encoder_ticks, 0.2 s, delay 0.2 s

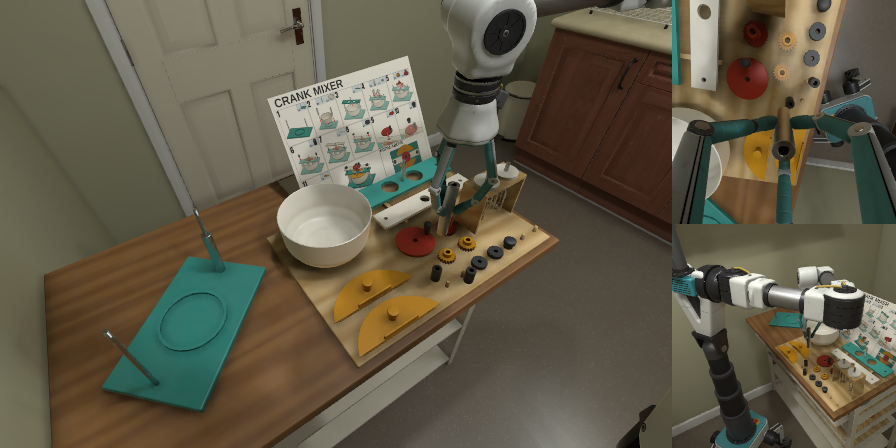R joints 83 98 -89 133 -94 85 86, 269 -364 195, 0 0 -100, -64 77 0, 14, tips 0 -14 199, 11 7 199, -11 7 198. Torso joints 490. Base. Camera 216 132 616, 35 -62 -70, -89 -45 -5
2996,3163,1031,3562,979,3018,3024,14,0,-14,199,11,7,199,-11,7,198,490,0,0,2048

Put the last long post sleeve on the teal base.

3042,2907,1032,3498,999,3062,3175,0,0,-4,196,-1,-1,194,-1,0,194,492,0,0,2048
